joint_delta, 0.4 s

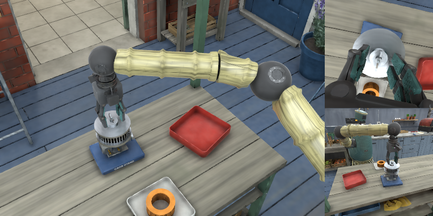R joints 118 16 69 60 -60 -92 -120, 914 -49 984, 0 1 -100, -34 -94 -1, 50. Torso joints 402. Base. Camera 277 428 1808, 46 -53 -71, -75 -66 0

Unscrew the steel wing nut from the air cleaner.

R518523497557506511528500 B500500500
